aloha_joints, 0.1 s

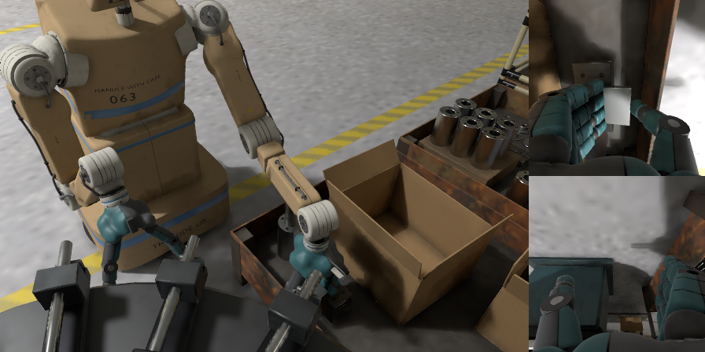R joints 30 3 138 -4 -110 -84, 551 -202 369, 47 0 -88, 0 100 0, 156, tips 0 -96 181, 43 93 184, 14 93 184, -14 93 184, -43 93 184. L joints 74 10 51 8 -94 104, 759 154 235, 0 4 -100, 0 -100 -4, 45, tips 0 37 180, 43 -34 184, 14 -34 184, -14 -34 184, -43 -34 184. Torso joints 6. Camera 1175 -322 1167, -60 45 -66, 60 80 0
[1.292, 0.180, 0.886, 0.137, -1.646, 1.814, 0.29, 0.000, 0.037, 0.180, 0.043, -0.034, 0.184, 0.014, -0.034, 0.184, -0.014, -0.034, 0.184, -0.043, -0.034, 0.184, 0.522, 0.048, 2.407, -0.061, -1.928, -1.459, 1.00, 0.000, -0.096, 0.181, 0.043, 0.093, 0.184, 0.014, 0.093, 0.184, -0.014, 0.093, 0.184, -0.043, 0.093, 0.184, 0.006]

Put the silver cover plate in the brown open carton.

[1.293, 0.191, 0.885, 0.176, -1.644, 1.809, 0.20, 0.000, 0.025, 0.177, 0.043, -0.027, 0.182, 0.014, -0.027, 0.182, -0.014, -0.027, 0.182, -0.043, -0.027, 0.182, 0.522, 0.047, 2.407, -0.062, -1.928, -1.460, 1.00, 0.000, -0.096, 0.181, 0.043, 0.093, 0.184, 0.014, 0.093, 0.184, -0.014, 0.093, 0.184, -0.043, 0.093, 0.184, 0.007]
